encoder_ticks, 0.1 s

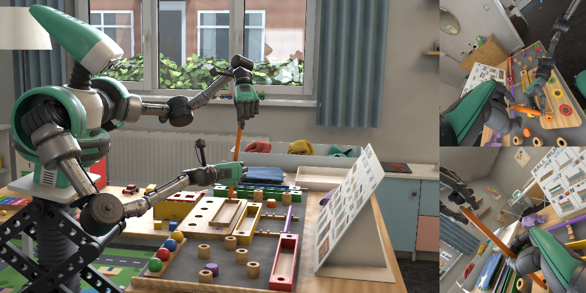R joints 45 17 -56 97 21 -16 102, 527 170 159, 0 100 -10, 100 0 2, 6, tips 16 36 124, 19 58 125, 5 57 125, -12 56 121, -28 55 110. L joints 85 42 -40 84 96 -97 -35, 546 178 297, 0 0 -100, -25 97 0, 21, tips 15 -22 124, 16 -72 125, 6 -43 75, -10 -40 66, -21 -39 60. Torso joints 191. Base. Camera 731 -1541 549, -14 97 -19, 99 15 1
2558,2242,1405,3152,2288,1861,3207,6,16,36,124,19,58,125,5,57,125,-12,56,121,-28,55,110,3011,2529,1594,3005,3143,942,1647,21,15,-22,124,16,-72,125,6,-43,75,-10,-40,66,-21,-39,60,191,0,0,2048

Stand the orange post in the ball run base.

2558,2242,1405,3152,2288,1861,3207,0,15,62,113,20,41,118,5,49,121,-12,53,120,-28,55,110,3011,2528,1594,3004,3143,942,1647,19,15,-24,124,16,-70,125,6,-43,75,-11,-40,66,-21,-39,60,191,0,0,2048
